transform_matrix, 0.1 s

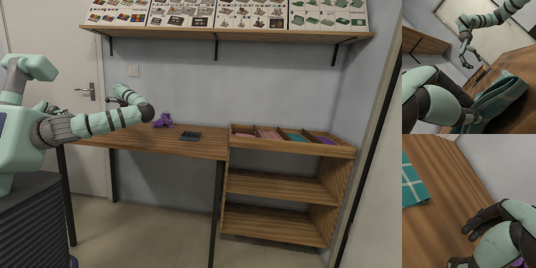R 613 -221 902, 7 2 -100, 94 34 7, 33, tips 12 16 104, 18 62 105, 3 62 105. L 618 160 849, 0 -64 -77, 0 77 -64, 0, tips 10 -33 106, 14 -46 106, 4 -46 106. Base. Camera -497 -849 1158, 95 13 -27, 15 -99 6
right matrix: -0.336 0.939 0.066 0.613 0.942 0.336 0.018 -0.221 -0.005 0.069 -0.998 0.902; gripper: 0.033; thumb: 0.012 0.016 0.104; index: 0.018 0.062 0.105; middle: 0.003 0.062 0.105
left matrix: -1.000 0.000 -0.004 0.618 0.002 0.771 -0.637 0.160 0.003 -0.637 -0.771 0.849; gripper: 0.000; thumb: 0.010 -0.033 0.106; index: 0.014 -0.046 0.106; middle: 0.004 -0.046 0.106
base: 0.000 0.000 0.000

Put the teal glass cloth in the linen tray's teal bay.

right matrix: -0.336 0.939 0.066 0.613 0.942 0.336 0.018 -0.221 -0.005 0.068 -0.998 0.902; thumb: 0.013 0.016 0.104
left matrix: -1.000 -0.001 -0.005 0.619 0.002 0.788 -0.616 0.158 0.005 -0.616 -0.788 0.855; thumb: 0.015 -0.055 0.097; index: 0.016 -0.030 0.101; middle: 0.004 -0.038 0.103
